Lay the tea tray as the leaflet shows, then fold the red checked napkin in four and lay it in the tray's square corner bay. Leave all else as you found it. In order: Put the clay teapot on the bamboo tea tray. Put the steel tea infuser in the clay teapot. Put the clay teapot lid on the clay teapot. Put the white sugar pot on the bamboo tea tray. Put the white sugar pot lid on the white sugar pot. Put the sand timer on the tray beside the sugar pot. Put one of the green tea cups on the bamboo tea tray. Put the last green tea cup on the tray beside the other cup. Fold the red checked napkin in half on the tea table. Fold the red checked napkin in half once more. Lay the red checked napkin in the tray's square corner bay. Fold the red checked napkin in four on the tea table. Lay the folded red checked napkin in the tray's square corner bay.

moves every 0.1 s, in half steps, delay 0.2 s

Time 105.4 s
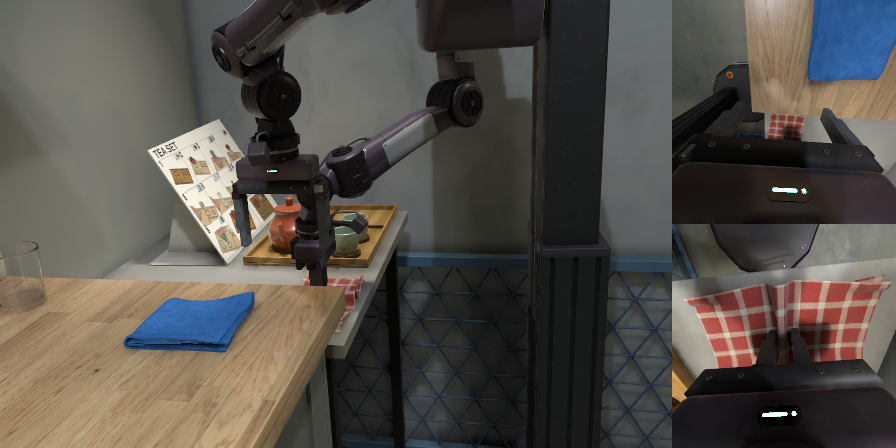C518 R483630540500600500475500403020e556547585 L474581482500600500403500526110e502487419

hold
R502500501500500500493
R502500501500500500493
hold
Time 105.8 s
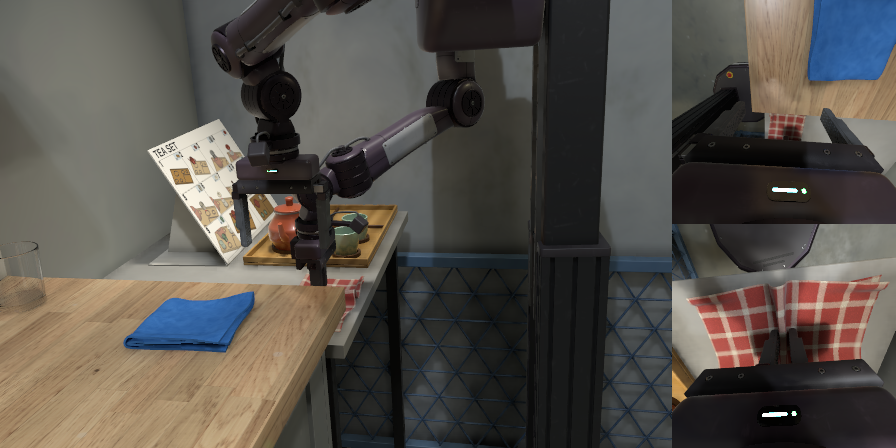C518 R483630540500600500475500403015e556547585 L474581482500600500403500526110e502487419

hold
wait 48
R502500501498500500508
hold
hold
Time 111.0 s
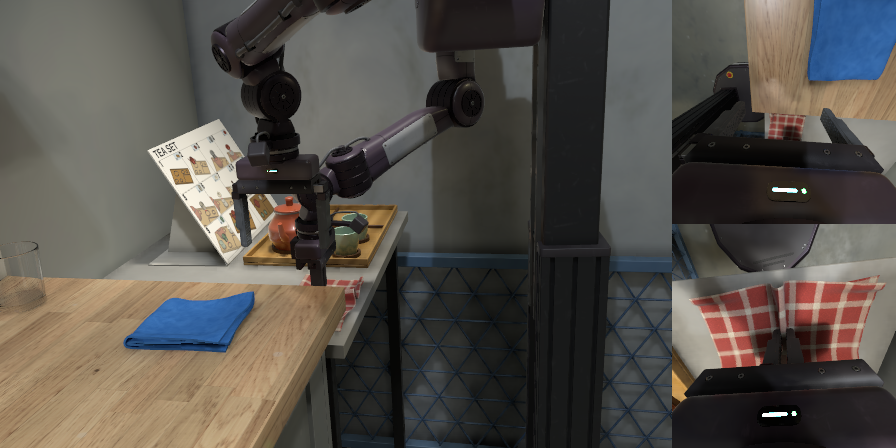C518 R483630540500600500475500403008e556547585 L474581482500600500403500526110e502487419

hold
hold
hold
R502500501500500500515
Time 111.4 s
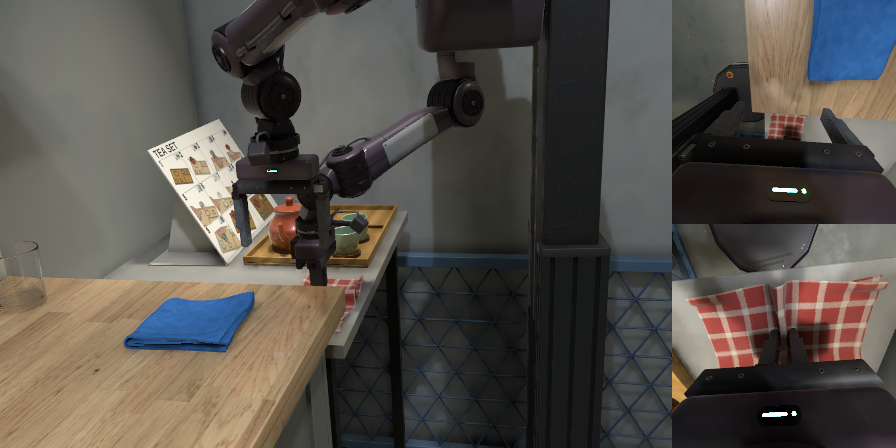C518 R483630540500600499475499403016e556547585 L474581482500600500403500526110e502487419

hold
hold
hold
R502500501500500500516
hold
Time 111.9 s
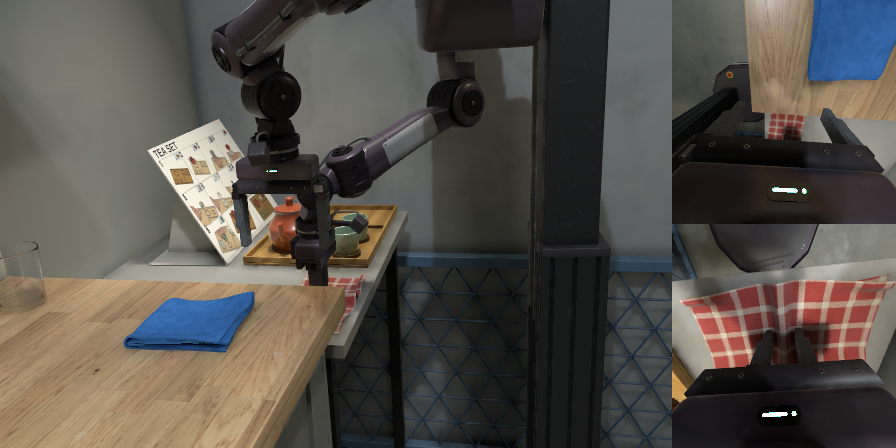C518 R483630540500600499475499403030e556547585 L474581482500600500403500526110e502487419

hold
hold
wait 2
R502498501
R502490501
